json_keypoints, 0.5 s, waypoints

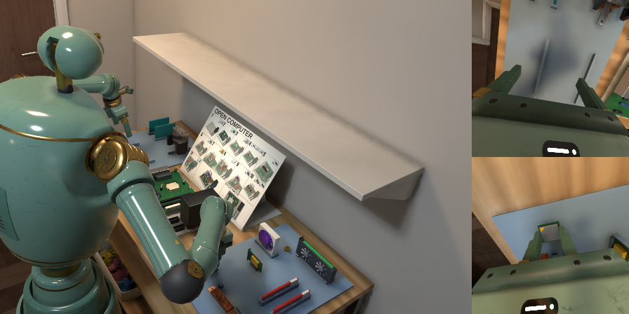R 269 -387 30, 0 0 -100, 97 -22 0, 33. L 468 320 123, 25 -4 -97, -17 -98 0, 110. Base. Camera -404 -942 964, 68 51 -53, 66 -75 11
{"right": {"points": [269.2, -387.4, 150.2, 243.0, -381.2, 30.3, 294.9, -393.1, 30.1]}, "left": {"points": [437.5, 324.9, 239.5, 456.2, 255.7, 123.4, 478.8, 383.4, 123.4]}, "base": [0.0, 0.0, 0.000]}

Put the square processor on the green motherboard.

{"right": {"points": [268.5, -385.8, 167.4, 245.2, -380.9, 47.4, 291.5, -391.6, 47.4]}, "left": {"points": [437.9, 325.0, 239.1, 456.6, 255.8, 123.1, 479.2, 383.5, 123.0]}, "base": [0.1, -0.1, 0.001]}
